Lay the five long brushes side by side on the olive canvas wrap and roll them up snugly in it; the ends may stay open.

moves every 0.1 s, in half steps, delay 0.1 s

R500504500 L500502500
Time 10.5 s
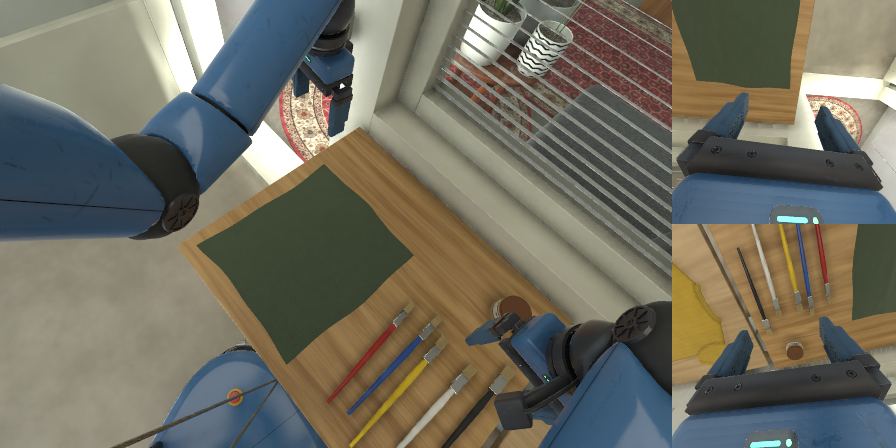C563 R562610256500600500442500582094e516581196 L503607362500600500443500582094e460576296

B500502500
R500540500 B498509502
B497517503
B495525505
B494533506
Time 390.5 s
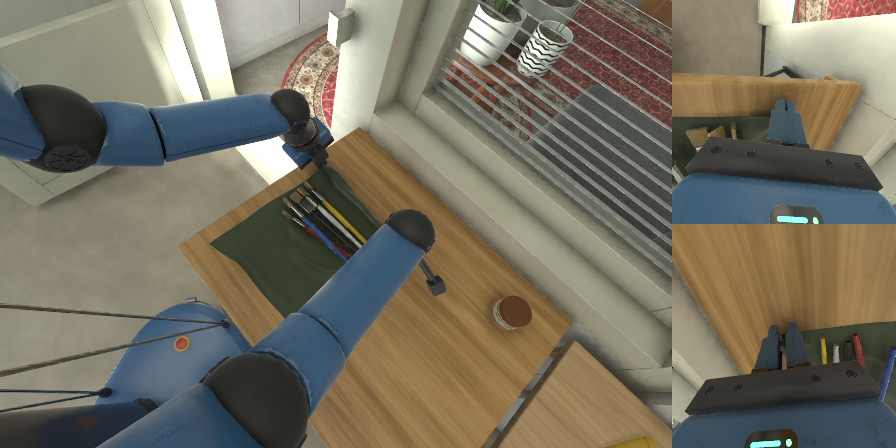C563 R553666318528593524428537441018e487587249 L507665374529593523572463559008e426588322

R498524495499500502500 L497526497497500501504
R495520491497500503500 L497520490497498503500
R491516490496498505503 L496516483496498505507
R486514486495496507500 L497514475495498507500
R484512481493496508500 L500514468493498508508
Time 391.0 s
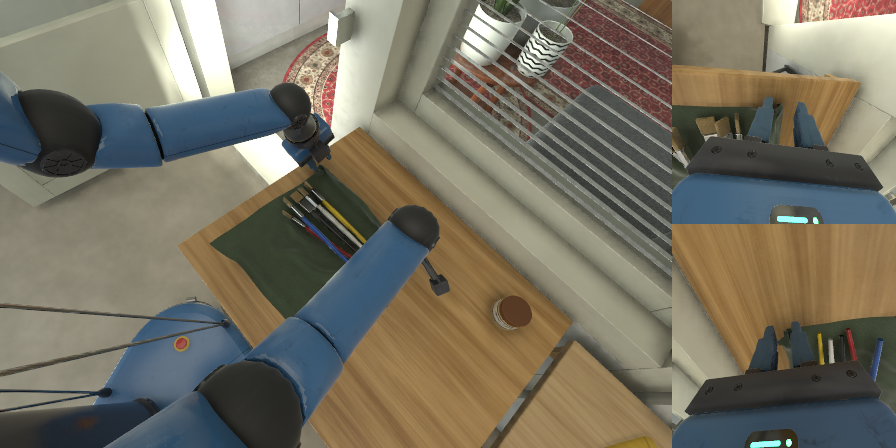C563 R552662316526594522428534440022e486588247 L506661372527594522572465560031e425588320

R480512475492496510500 L502514458491498512500
R477512472491494512500 L503514448489496513508
R471514469489492513500 L506518440488496515500
R468516466486492514503 L507522438488496515506
R468518466486490514500 L509530439486496514500
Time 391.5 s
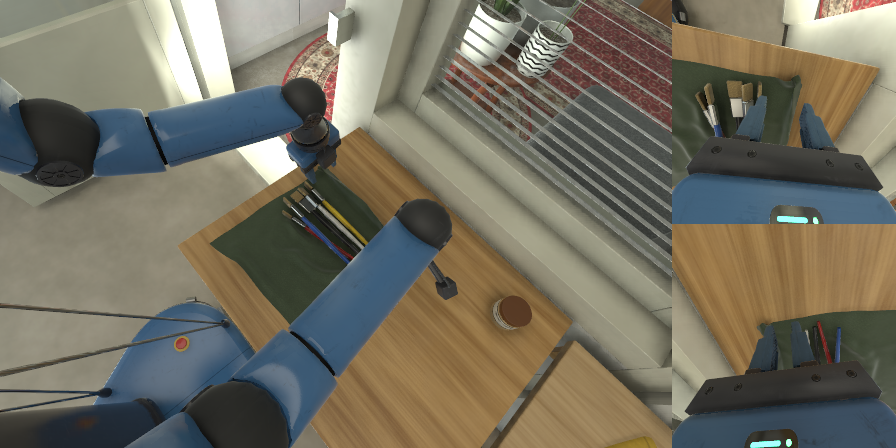C563 R546654309516598516429522433022e483591242 L507654359516598514573479564047e426588317

R469522469487490512500 L511536440486496514504
R470526471487490512500 L512542442489496513500
R472528474489490511500 L512546449489496511500
R475530477492492510500 L511550457493498508500
R478534480493492508500 L508552464493498506500
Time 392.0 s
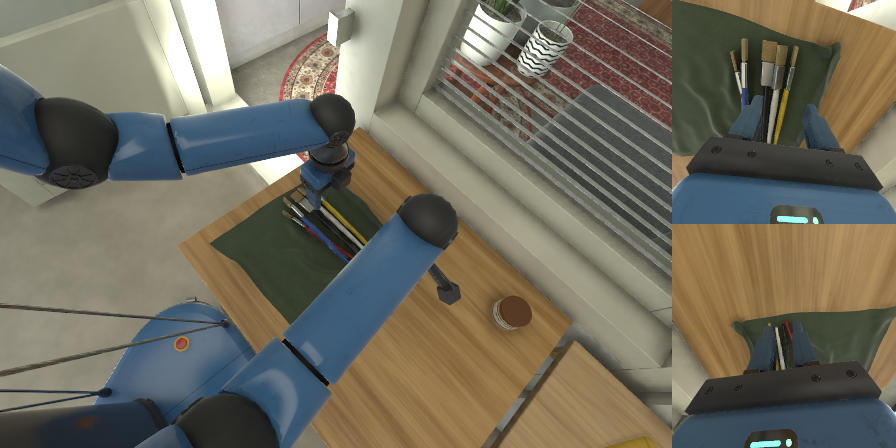C563 R538649301504600505434506425025e481592240 L510654344504600503572495569057e434585316

R484538485494492504500 L504552474
R487540489495494502500 L504550480497500501505
L501546487
hold
R500540500
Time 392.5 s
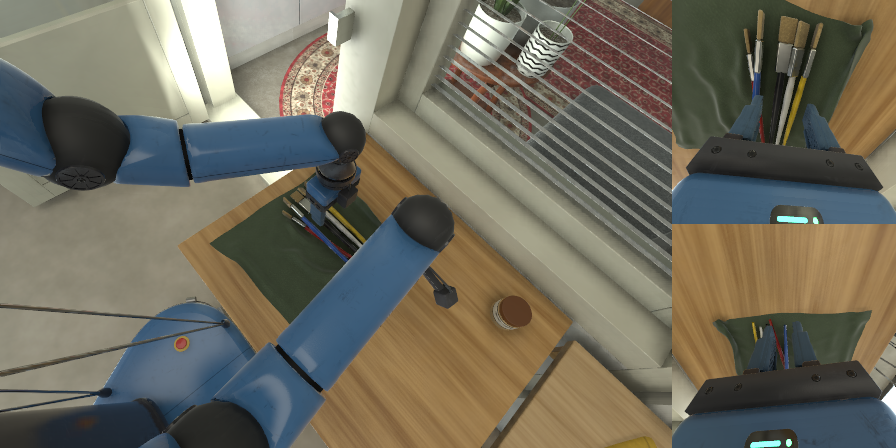C563 R534649297499600500438500421025e479592239 L511657337501600500572500570057e437584314

hold
L499540502500500500497
hold
hold
hold
hold
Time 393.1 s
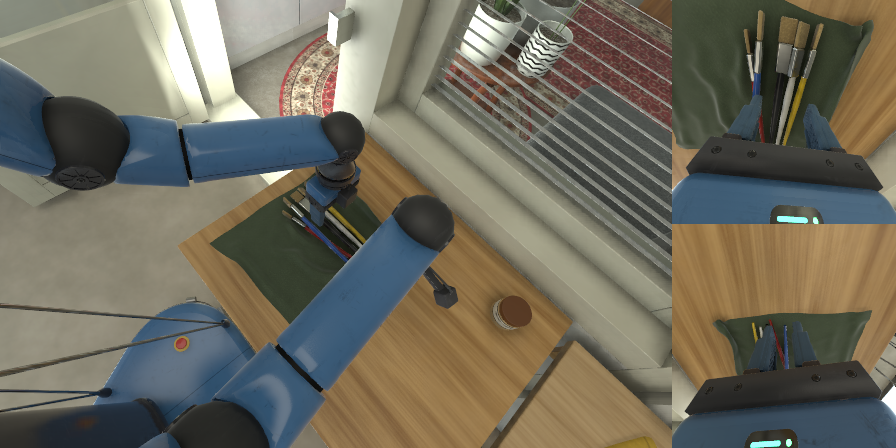C563 R534649297499600500438500422025e480592239 L511657337501600500572500570059e436584314

hold
L503548499500500500496
L505556498500500500494
L504564500
L504568501
L502570501
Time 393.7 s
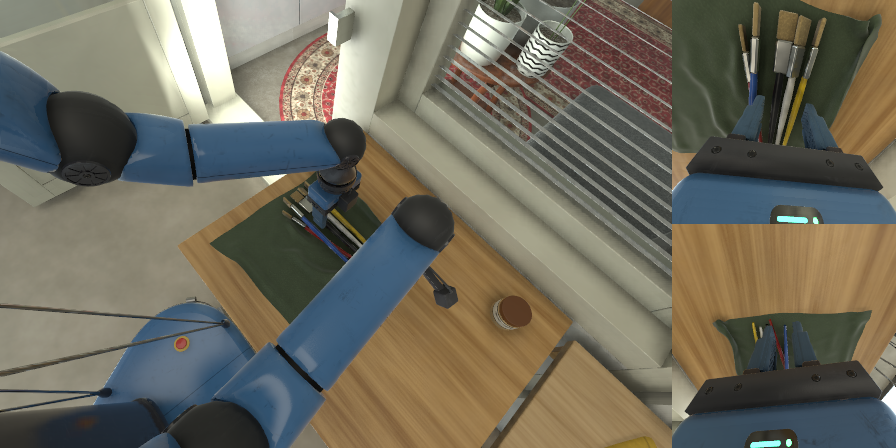C563 R534649297499600500438500422025e480592239 L512661337501600500572500570053e439583315

L501566503
L497558501
L498550499
hold
hold
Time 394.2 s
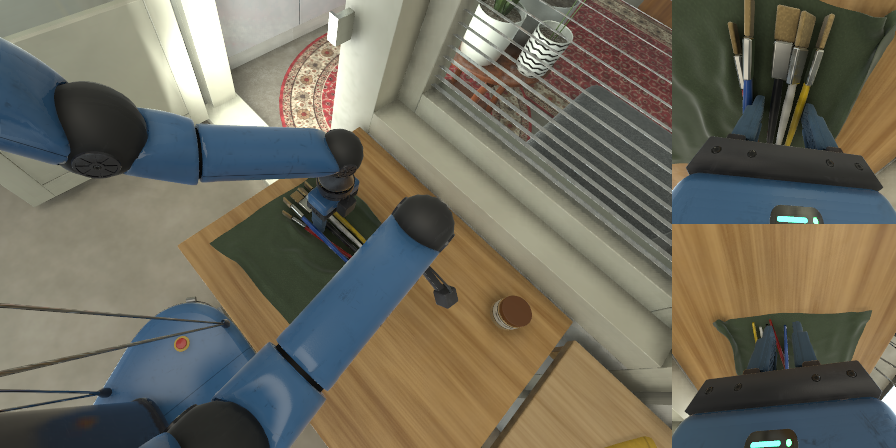C563 R534649297499600500438500422025e480592239 L512666337501600500572500570053e442580316

L502538501500500500493
L500540500
hold
hold
L500538500500500500495
hold
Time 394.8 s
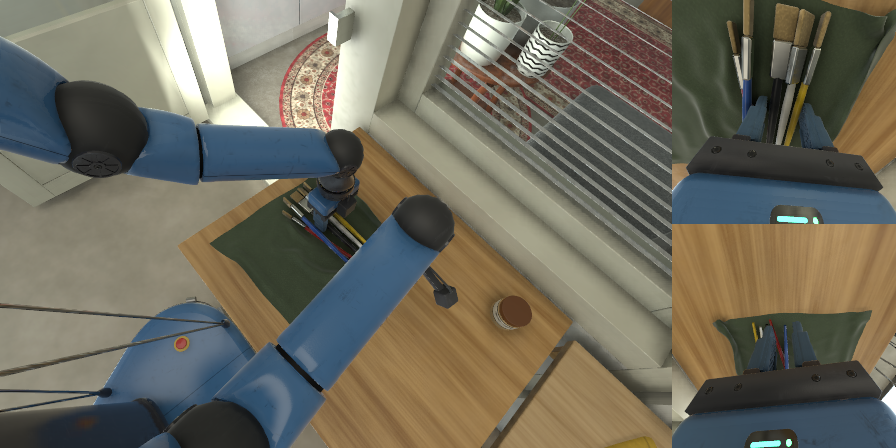C563 R534649297499600500438500422025e480592239 L512666337501600500572500570046e442580316

L500540500500500500497
hold
hold
hold
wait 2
L500538500500500500505
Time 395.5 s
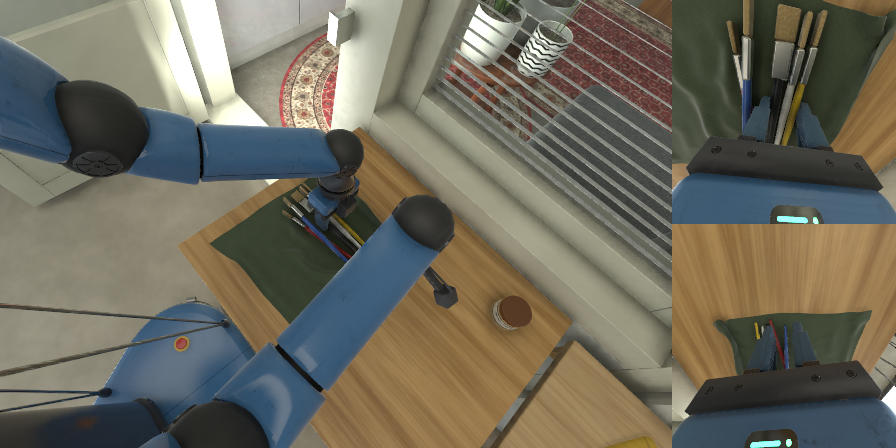C563 R534649297499600500438500422025e480592239 L512666337501600500572500570038e442580316

hold
hold
hold
hold
L500536500
